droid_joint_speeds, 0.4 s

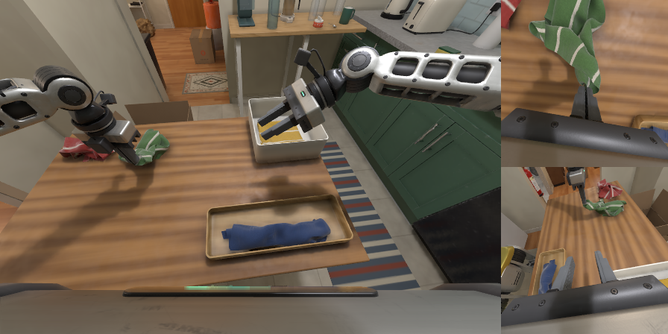R joints 91 47 -99 102 138 -47 -66, 426 -36 1067, -11 81 -58, 99 13 0, 38. L joints 74 70 -81 110 81 -85 36, 407 333 971, 3 1 -100, -5 -100 -1, 2. Torso joints 476. Base. Head 0 54. Camera 113 0 1339, 58 0 -81, 0 -100 0

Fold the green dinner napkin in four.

[0.00, 0.00, 0.00, 0.00, 0.00, 0.00, 0.00, 0.65, 0.38, -0.11, 0.10, 0.15, 0.21, -0.36, 0.02, 1.00, -0.002, 0.000, 0.000, 0.000, 0.00, 0.00]
